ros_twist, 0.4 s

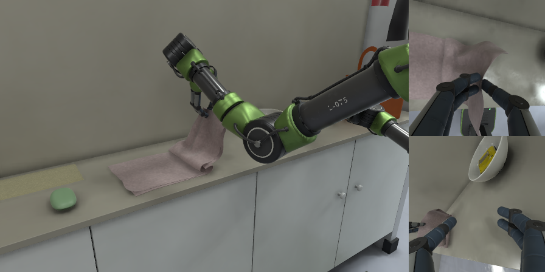R 638 -112 85, 74 52 -42, 0 -63 -78, 70, tips 0 -44 145, 12 43 147, -12 43 147. L 712 261 165, 25 -18 -95, 0 -98 19, 0, tips 0 13 145, 12 -2 147, -12 -3 146. Camera -109 766 436, 80 -49 -35, -53 -85 -1

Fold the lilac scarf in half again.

right_twist: {linear: {x: 0.000, y: -0.001, z: 0.000}, angular: {x: 0.00, y: 0.00, z: 0.00}}
right_gripper: {position: 0.070}
right_thumb: {thumb_x: 0.000, thumb_y: 0.000, thumb_z: 0.000}
right_index: {index_x: 0.000, index_y: 0.000, index_z: 0.000}
right_middle: {middle_x: 0.000, middle_y: 0.000, middle_z: 0.000}
left_twist: {linear: {x: 0.000, y: -0.154, z: -0.034}, angular: {x: 0.07, y: 0.03, z: -0.01}}
left_gripper: {position: 0.000}
left_thumb: {thumb_x: 0.000, thumb_y: 0.000, thumb_z: 0.000}
left_index: {index_x: 0.000, index_y: 0.000, index_z: 0.000}
left_middle: {middle_x: 0.000, middle_y: 0.000, middle_z: 0.000}
